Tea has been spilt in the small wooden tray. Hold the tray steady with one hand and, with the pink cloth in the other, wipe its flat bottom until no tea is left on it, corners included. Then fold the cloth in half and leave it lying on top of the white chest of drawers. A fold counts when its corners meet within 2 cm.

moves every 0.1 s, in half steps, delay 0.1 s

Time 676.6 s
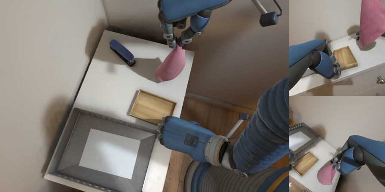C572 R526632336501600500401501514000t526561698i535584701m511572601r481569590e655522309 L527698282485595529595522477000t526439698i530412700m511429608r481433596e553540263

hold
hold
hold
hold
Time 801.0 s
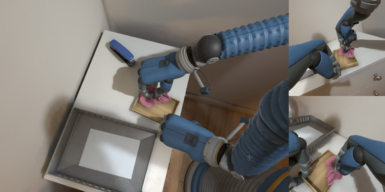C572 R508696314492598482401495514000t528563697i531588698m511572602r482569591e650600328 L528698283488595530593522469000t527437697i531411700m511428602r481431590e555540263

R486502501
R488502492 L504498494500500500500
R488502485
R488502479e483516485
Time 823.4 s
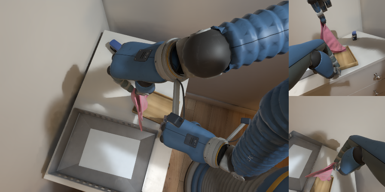C572 R493647302501600500411501545000t527563697i531588698m511572602r482569591e630558308 L528698283488595530593522469000t527438698i531412700m511428602r481431590e555540263

hold
hold
hold
hold
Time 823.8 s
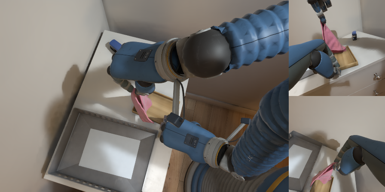C572 R493647302501600500411501545000t527563697i531588698m511572602r482569591e630558308 L528698283488595530593522469000t527438698i531412700m511428602r481431590e555540263

hold
hold
hold
hold
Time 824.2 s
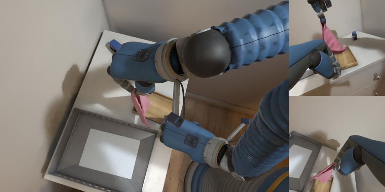C572 R493647302501600500411501545000t527563697i531588698m511572602r482569591e630558308 L528698283488595530593522469000t527438698i531412700m511428602r481431590e555540263

hold
hold
hold
hold
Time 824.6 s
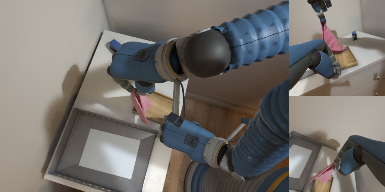C572 R493647302501600500411501545000t527563697i531588698m511572602r482569591e630558308 L528698283488595530593522469000t527438698i531412700m511428602r481431590e555540263

hold
hold
hold
hold
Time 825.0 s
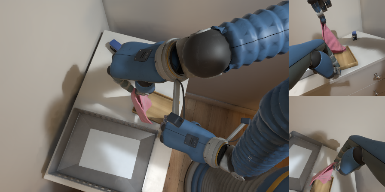C572 R493647302501600500411501545000t527563697i531588698m511572602r482569591e630558308 L528698283488595530593522469000t527438698i531412700m511428602r481431590e555540263

hold
hold
hold
hold
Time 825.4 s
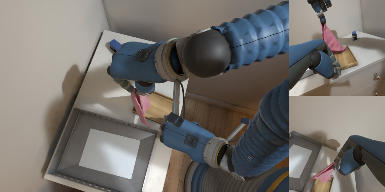C572 R493647302501600500411501545000t527563697i531588698m511572602r482569591e630558308 L528698283488595530593522469000t527438698i531412700m511428602r481431590e555540263

hold
hold
hold
hold
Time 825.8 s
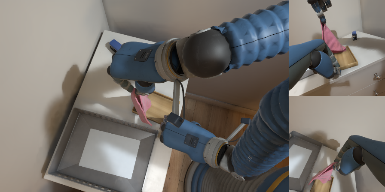C572 R493647302501600500411501545000t527563697i531588698m511572602r482569591e630558308 L528698283488595530593522469000t527438698i531412700m511428602r481431590e555540263

hold
hold
hold
hold
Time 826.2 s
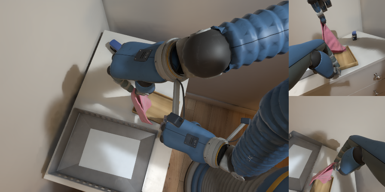C572 R493647302501600500411501545000t527563697i531588698m511572602r482569591e630558308 L528698283488595530593522469000t527438698i531412700m511428602r481431590e555540263

hold
hold
hold
R518480514503484501500e516516524
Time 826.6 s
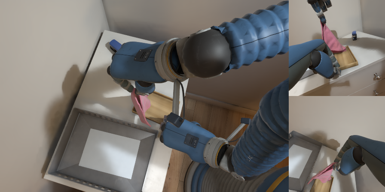C572 R493647302501600500411501545000t527563697i531588698m511572602r482569591e630558308 L528698283488595530593522469000t527438698i531412700m511428602r481431590e555540263

R531464531505470502500e539512545
R542452546507458502500e555512558
R543450550507454502500e554516556
R537458546509452501500e545528549
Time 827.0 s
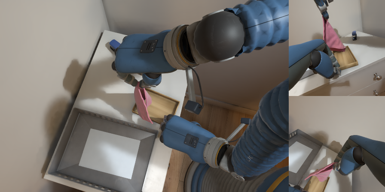C572 R499641308500600505404499527000t527563697i531588698m511572602r482569591e638558316 L529698283488595530593522469000t527438698i531412700m511428602r481431590e555540263

R529464540509452501500
R523470536509452501500
R518476536506454500500
R516480535507454502500
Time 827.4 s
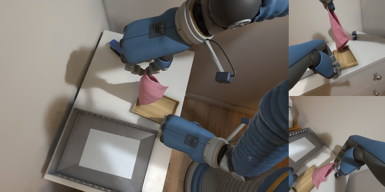C572 R502636315498599510400498500000t527563697i531588699m511572602r482569591e644562322 L528698283488595530593521469000t527438698i531412700m511428602r481431590e555540263

R515482533507454502500
R512484532509454501500
R512484532509454501500e486552501
R509486529509454501500e481554495
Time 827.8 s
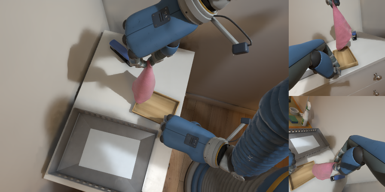C572 R504634320494599513403498476000t528563697i531589699m511572602r482569591e646566324 L529698283488595530593521469000t527438698i531412700m511428602r481431590e555540263

R512486530509454501500
R512488530509454501500
R511486528509458501500
R508490521506470500500
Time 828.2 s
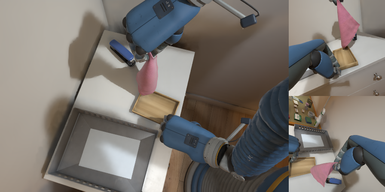C572 R505632326489598516414499448000t528563697i531589699m511572602r482569591e643573324 L528698283488595530593522469000t527438698i531412700m511428602r481431590e555540263

hold
hold
hold
hold
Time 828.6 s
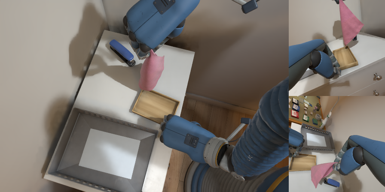C572 R505632327488598517418500442000t528563697i531589699m511572602r482569591e642574323 L528698283488595530593522469000t527438698i531412700m511428602r481431590e555540263

hold
hold
hold
hold
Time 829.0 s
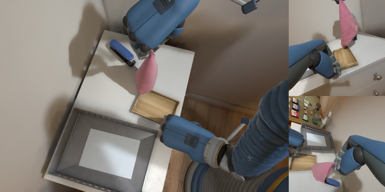C572 R505632327488598517418500443000t528563697i531589699m511572602r482569591e642574323 L528698283488595530593522469000t527438698i531412700m511428602r481431590e555540263

hold
hold
hold
hold
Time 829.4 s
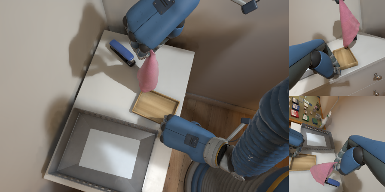C572 R505632327488598517418500443000t528563697i531589699m511572602r482569591e642574323 L528698283488595530593521469000t527438698i531412700m511428602r481431590e555540263

hold
hold
hold
hold
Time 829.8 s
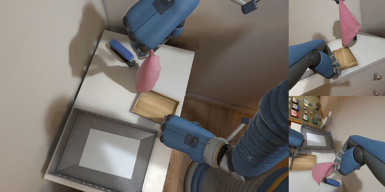C572 R505632327488598517418500443000t528563697i531589699m511572602r482569591e642574323 L528698283488595530593521469000t527438698i531412700m511428602r481431590e555540263

hold
hold
hold
hold
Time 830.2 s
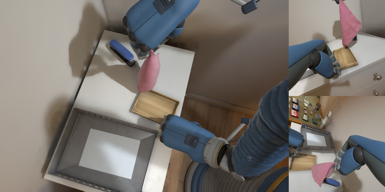C572 R505632327488598517418500443000t528563697i531589699m511572602r482569591e642574323 L528698283488595530593521469000t527438698i531412700m511428602r481431590e555540263

hold
hold
hold
hold
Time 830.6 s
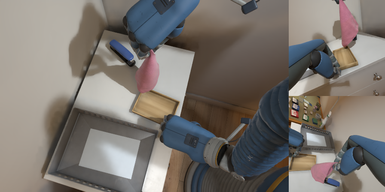C572 R505632327488598517418500443000t528563697i531589699m511572602r482569591e642574323 L528698283488595530593521469000t527438698i531412700m511428602r481431590e555540263

hold
hold
Lt500494498i501510496
hold
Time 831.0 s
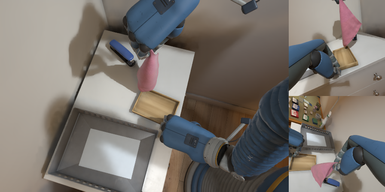C572 R505632327488598517418500443000t528563697i531589699m511572602r482569591e642574323 L528698283488595530593521469000t527438698i531412700m511428602r481431590e555540263

hold
hold
hold
hold
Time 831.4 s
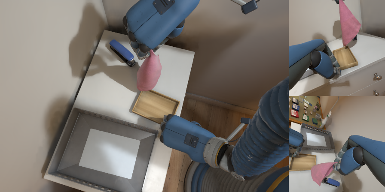C572 R505632327488598517418500443000t528563697i531589699m511572602r482569591e642574323 L528698283488595530593521469000t527438698i530412700m511428602r481431590e555540263

hold
hold
hold
hold
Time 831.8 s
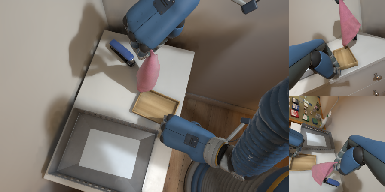C572 R505632327488598517418500443000t528563697i531589699m511572602r482569591e642574323 L528698283488595530593521469000t527438698i530412700m511428602r481431590e555540263

hold
hold
hold
hold
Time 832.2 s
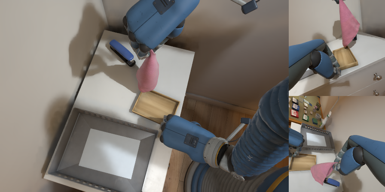C572 R505632327488598517418500443000t528563697i531589699m511572602r482569591e642574323 L528698283488595530593521469000t527438698i530412700m511428602r481431590e555540263

hold
hold
hold
hold
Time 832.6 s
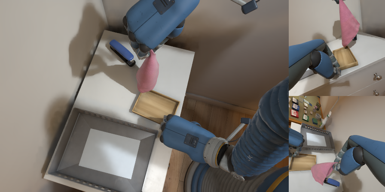C572 R505632327488598517418500443000t528563697i531589699m511572602r482569591e642574323 L528698283488595530593521469000t527438698i530412700m511428602r481431590e555540263

hold
hold
hold
hold
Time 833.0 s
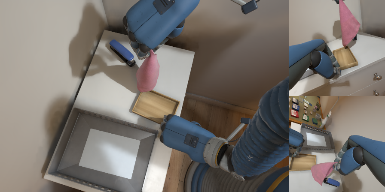C572 R505632327488598517418500443000t528563697i531589699m511572602r482569591e642574323 L528698283488595530593521469000t527438698i530412700m511428602r481431590e555540263

hold
hold
hold
hold
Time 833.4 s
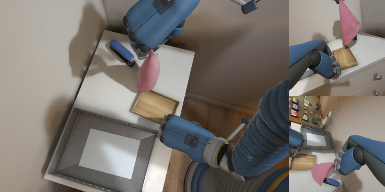C572 R505632327488598517418500443000t528563697i531589699m511572602r482569591e642574323 L528698283488595530593521469000t527438698i530412700m511428602r481431590e555540263

hold
hold
hold
hold
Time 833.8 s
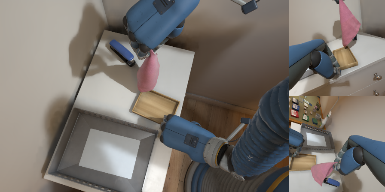C572 R505632327488598517418500443000t528563697i531589699m511572602r482569591e642574323 L528698283488595530593521469000t527438698i530412700m511428602r481431590e555540263

hold
hold
hold
hold
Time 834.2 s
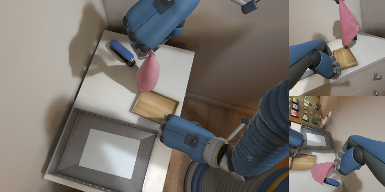C572 R505632327488598517418500443000t528563697i531589699m511572602r482569591e642574323 L528698283488595530593521469000t527438698i530412700m511428602r481431590e555540263

hold
hold
hold
hold
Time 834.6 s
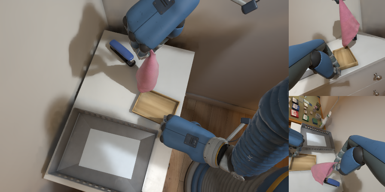C572 R505632327488598517418500443000t528563697i531589699m511572602r482569591e642574323 L528698283488595530593521469000t527438698i530412700m511428602r481431590e555540263

hold
hold
hold
hold
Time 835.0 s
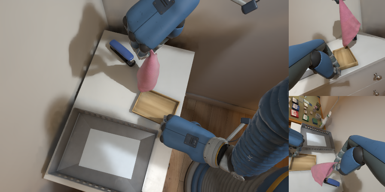C572 R505632327488598517418500443000t528563697i531589699m511572602r482569591e642574323 L528698283488595530593521469000t527438698i530412700m511428602r481431590e555540263

hold
hold
R511500502
R519504504
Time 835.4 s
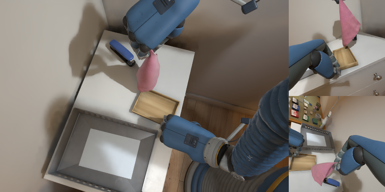C572 R505632327488598517418500443000t528563697i531589699m511572602r482569591e642574323 L528698283488595530593521469000t527438698i530412700m511428602r481431590e555540263

R526508507
R526510507
R521516505
R513522499
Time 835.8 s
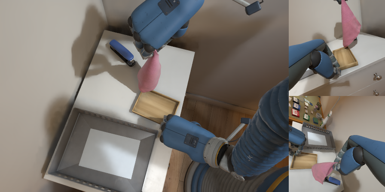C572 R508634329488598518418500443000t528563697i531589699m511572602r482569591e646574326 L529698283488595530593521469000t527438698i530412700m511428602r481431590e555540263

R507526495
R504528494e487528494
R503528492e487528494
R505528485e488528496
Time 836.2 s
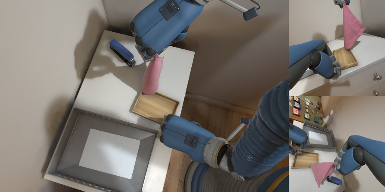C572 R509638328488598517418500443000t528563697i531589699m511572602r482569591e646576326 L528698283488595530593521469000t527438698i530412700m511428602r481431590e555540263

R505528481e490526497
R506530476e493528498
R505532474
R503532475
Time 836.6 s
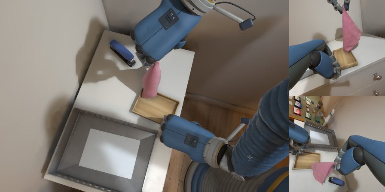C572 R509644325488598517418500443000t528563697i531589699m511572602r482569591e647580327 L528698283488595530593521469000t527438698i530412700m511428602r481431590e555540263

R503532475
R504532477
R504534477
R503532480
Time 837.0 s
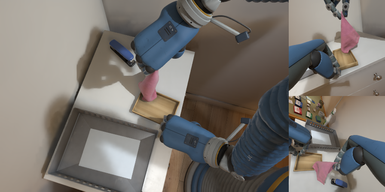C572 R508650322488598517418500443000t528563697i531589699m511572602r482569591e647582327 L528698283488595530593521469000t527438698i530412700m511428602r481431590e555540263

R503522486
hold
hold
R506496498
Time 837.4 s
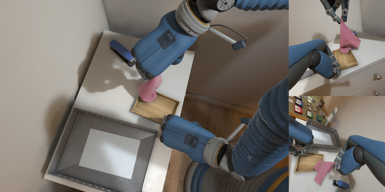C572 R508654320488598517418500443000t528563697i531589699m511572602r482569591e647584327 L528698283488595530593521469000t527438698i530412700m511428602r481431590e555540263

hold
hold
hold
hold
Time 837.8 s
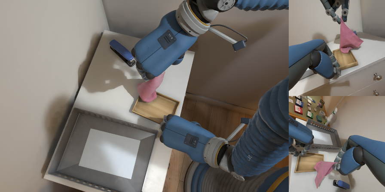C572 R509654320488598517418500443000t528563697i531589699m511572602r482569591e647584328 L528698283488595530593521469000t527438698i530412700m511428602r481431590e555540263

hold
hold
hold
hold
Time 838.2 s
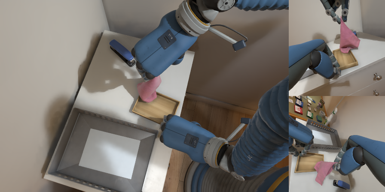C572 R508654320488598517418500443000t528563697i531589699m511572602r482569591e647584327 L528698283488595530593521469000t527438698i530412700m511428602r481431590e555540263

hold
hold
hold
hold
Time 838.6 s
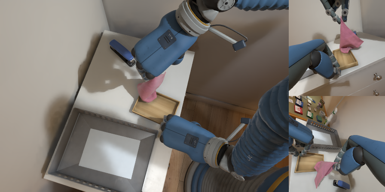C572 R509654319488598517418500443000t528563697i531589699m511572602r482569591e647584327 L528698283488595530593521469000t527438698i530412700m511428602r481431590e555540263

hold
hold
hold
hold
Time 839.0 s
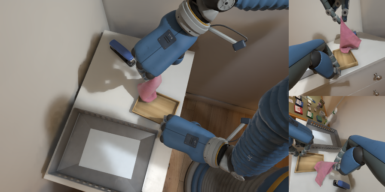C572 R508654319488598517418500443000t528563697i531589699m511572602r482569591e647584327 L528698283488595530593521469000t527438698i530412700m511428602r481431590e555540263

hold
hold
hold
R502488482
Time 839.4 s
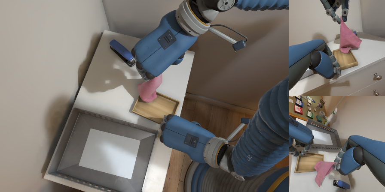C572 R508654319488598517418500443000t528563697i531589699m511572602r482569591e647584327 L528698283488595530593521469000t527438698i530412700m511428602r481431590e555540263

R500480466
R496472452e485494489
R497470448e482492488
R496462452500504500500e482486488
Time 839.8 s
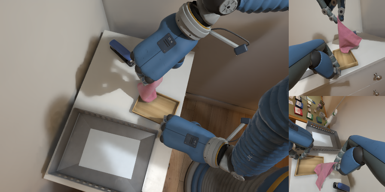C572 R507650313488598517418500443000t528563697i531589699m511572602r482569591e646581327 L528698283488595530593521469000t527438698i530412700m511428602r481431590e555540263

R499454460500510500500e487472490
R499440470500518500500e492456490
R503434480498526501500e500450494
R507436491498534501500e507442495
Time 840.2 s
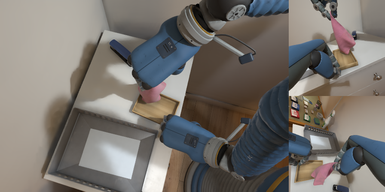C572 R507644308490598518414501448000t528563697i531589699m511572602r482569591e646576326 L528698283488595530593521469000t527438698i530412700m511428602r481431590e555540263

R513444501498540501500e512442498
R519456510498544501500e512444498
R521462515498544501500e514448497
R522470519498544501500e509452495
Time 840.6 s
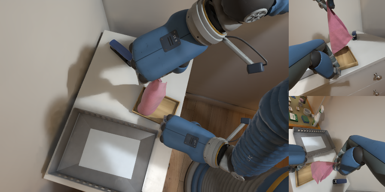C572 R509636309494598519405500469000t527563697i531589699m511572602r482569591e649565326 L528698283488595530593521469000t527438698i530412700m511428602r481431590e555540263

R523474521500544500500e507452491
R522480524500546500500e502458489
R521484526500546500500e499464487
R521486531500546500500
